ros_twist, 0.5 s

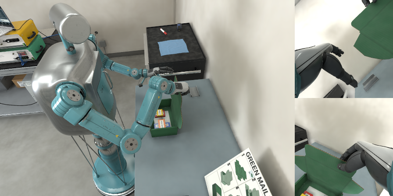R 524 -53 285, 7 42 -90, 100 1 8, 9, tips 16 33 124, 21 56 126, 4 58 125. L 492 237 168, 84 -11 -52, -50 18 -85, 96, tips 15 12 123, 21 -106 124, 4 -106 126. Base. Camera 366 -775 988, -2 71 -70, 99 -7 -9

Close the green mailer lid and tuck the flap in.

right_twist: {linear: {x: 0.000, y: 0.000, z: 0.000}, angular: {x: 0.00, y: 0.00, z: 0.00}}
right_gripper: {position: 0.000}
right_thumb: {thumb_x: 0.001, thumb_y: 0.015, thumb_z: -0.004}
right_index: {index_x: -0.002, index_y: -0.016, index_z: -0.005}
right_middle: {middle_x: 0.000, middle_y: -0.007, middle_z: -0.003}
left_twist: {linear: {x: 0.000, y: 0.000, z: 0.000}, angular: {x: 0.00, y: 0.00, z: 0.00}}
left_gripper: {position: 0.096}
left_thumb: {thumb_x: 0.000, thumb_y: 0.000, thumb_z: 0.000}
left_index: {index_x: 0.000, index_y: 0.000, index_z: 0.000}
left_middle: {middle_x: 0.000, middle_y: 0.000, middle_z: 0.000}
cmd_vel: {linear: {x: 0.000, y: 0.000}, angular: {z: 0.000}}
